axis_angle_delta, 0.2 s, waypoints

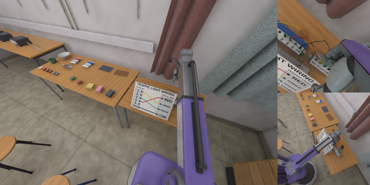R 701 162 387, -43 0 -90, 90 0 -43, 60, tips 15 10 122, 21 85 123, 4 85 123, -13 86 119, -27 86 105. Base. Head 23 49. Camera 29 202 908, 61 26 -75, 39 -92 0

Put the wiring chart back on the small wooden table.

position: -0.3 -3.1 1.1; rotation: -0.80 0.55 0.23 0.3; gripper: 6.0; thumb: 0.0 -0.1 0.0; index: 0.0 0.0 0.0; middle: 0.0 0.0 0.0; ring: 0.0 0.0 0.0; little: 0.0 0.0 0.0
base: 0.0 0.0 0.0
head: -0.1 0.0
